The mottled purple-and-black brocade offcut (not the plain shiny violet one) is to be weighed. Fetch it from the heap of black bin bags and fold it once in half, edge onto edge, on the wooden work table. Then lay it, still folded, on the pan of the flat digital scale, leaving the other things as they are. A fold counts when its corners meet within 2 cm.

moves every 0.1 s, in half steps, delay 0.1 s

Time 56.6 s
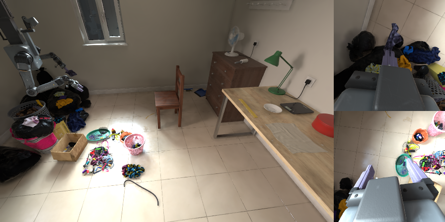C537 R226720663551582525544500410094e122693604 L098715812525593528535518408002e013654763

R500460500e500460500 L500460500e500458500
R500460500e499460498 L500462500e499460498
R500462500e501460497 L500462500e499460498
R500458500e500460500 L500458500e500460500
R500458500e500460500 L500458500e500460500
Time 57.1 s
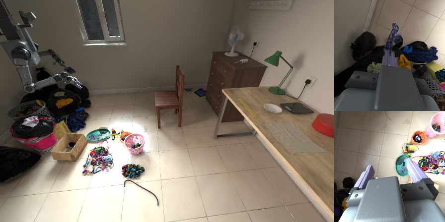C537 R226709663551582525544500410094e123682604 L097704812524593528535518408002e013642763

R500460500e500460500 L501460502e499460498
R500460500e498460501 L500458500e500458500
R500460500e500460500 L500460500e499458498
R500462500e501458497 L500462500e499460498
R500460500e501458497 L500460500e499460498
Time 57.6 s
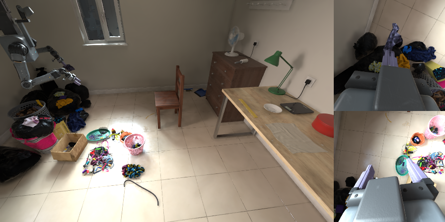C537 R226698663551582525544500410094e123671603 L098693812525593528535518408002e013631763

R500458500e500458500 L500458500e500458500
R500456500e498458501 L500458500e500458500
R500458500e500458500 L500458500e499458498
R500460500e501458497 L500460500e499458498
R500458500e500458500 L500458500e500458500
